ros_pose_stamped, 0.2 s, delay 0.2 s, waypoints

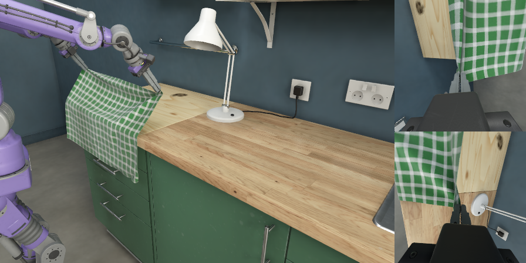R 497 -337 166, 58 0 -81, 81 0 58, 2. L 498 265 166, 58 0 -81, -81 0 -58, 2. Camera -177 -1205 445, 66 64 -39, 70 -72 0
right_pose: {position: {x: 0.4967, y: -0.3373, z: 0.1661}, orientation: {x: 0.673, y: 0.674, z: 0.218, w: 0.215}}
right_gripper: {position: 0.0020}
left_pose: {position: {x: 0.4976, y: 0.2655, z: 0.1658}, orientation: {x: -0.673, y: 0.674, z: -0.215, w: 0.216}}
left_gripper: {position: 0.0022}

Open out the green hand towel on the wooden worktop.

right_pose: {position: {x: 0.5402, y: -0.3365, z: 0.1379}, orientation: {x: 0.669, y: 0.671, z: 0.226, w: 0.227}}
right_gripper: {position: 0.0048}
left_pose: {position: {x: 0.5411, y: 0.2662, z: 0.1376}, orientation: {x: -0.671, y: 0.670, z: -0.227, w: 0.224}}
left_gripper: {position: 0.0001}
